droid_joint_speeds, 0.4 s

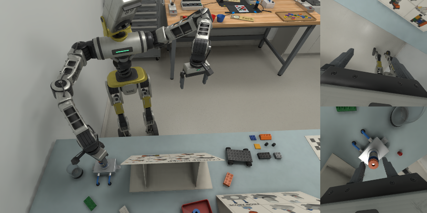R joints 89 22 -104 45 -80 80 -111, 603 -227 114, 0 0 -100, -73 -69 0, 50. L joints -38 132 49 91 122 -91 31, 446 300 344, 0 0 -100, 0 -100 0, 110. Torso joints 486. Base. Camera 1025 -32 958, -61 17 -77, 28 96 -1

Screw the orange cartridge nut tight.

[0.08, -0.04, -0.19, -0.05, 0.18, -0.04, 1.37, 0.88, 0.01, 0.01, 0.01, -0.02, 0.01, -0.02, -0.01, 0.00, -0.008, 0.000, 0.000, 0.000]
